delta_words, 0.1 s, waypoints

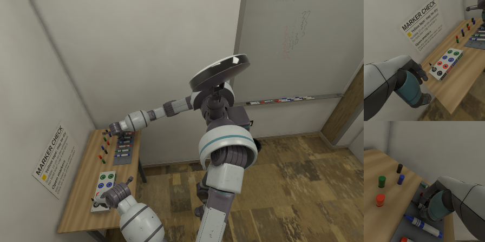R -566 1231 1109, 0 100 -1, -9 1 100, 10, tips 21 47 153, 34 78 154, 9 78 154. L -417 1011 439, 0 100 0, 96 0 -28, 40, tips 21 -28 153, 34 -88 154, 9 -88 154. Base. Camera 2056, -3 69 72, 100 5 0

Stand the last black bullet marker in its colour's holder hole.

R right 1 up 3 away 1 tipaway 0 close 9t502516494i499493498m499493497 L right 0 tipaway 0 open 1t500500500i500501500m500501500 B499500500
